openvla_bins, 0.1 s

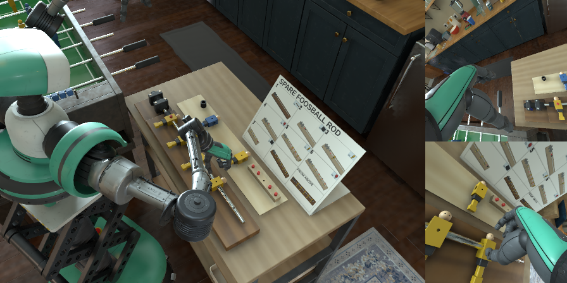R 20 96 1247, -3 82 58, 94 -17 30, 28, tips 15 18 124, 14 77 125, 7 44 74, -10 40 66, -21 39 60. L -253 -432 1172, 1 64 77, -60 62 -51, 96, tips 15 12 123, 21 -106 124, 4 -106 125, -13 -107 122, -28 -104 102. Base. Camera 1890, 0 -64 -77

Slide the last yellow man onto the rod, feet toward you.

132 124 131 131 109 106 73 128 128 128 128 128 128 128 128 128 128 128 128 128 128 128 128 128 128 128 128 128 255 128 128 128 128 128 128 128 128 128 128 128 128 128 128 128 128 128 128
